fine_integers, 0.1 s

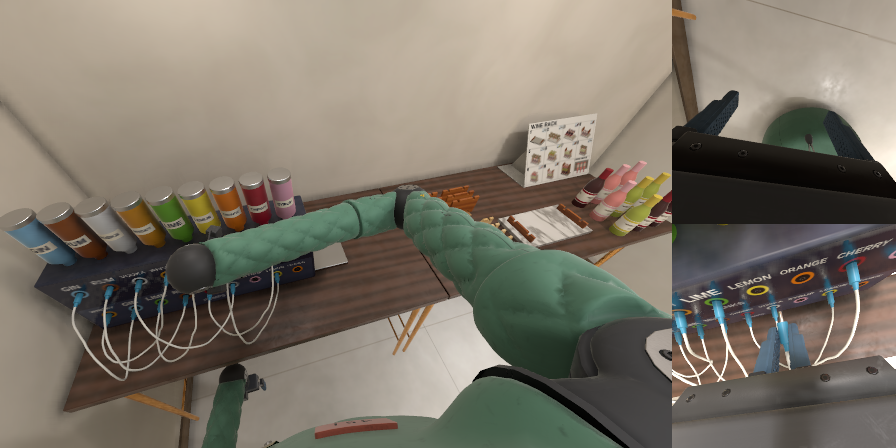R 561 147 1038, 50 -1 -86, -2 -100 0, 13. L 440 243 428, 0 0 -100, 0 -100 0, 110. Base. Camera 137 -21 1607, 66 -19 -72, -28 -96 0
56141,14748,103804,30274,-275,8157,1268,43953,24344,42848,-31414,3,31,11000,0,0,0

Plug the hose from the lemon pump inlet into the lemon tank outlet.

57597,17027,102097,30376,8,8139,0,43948,24350,42835,-31405,2,31,11000,-3,0,-2
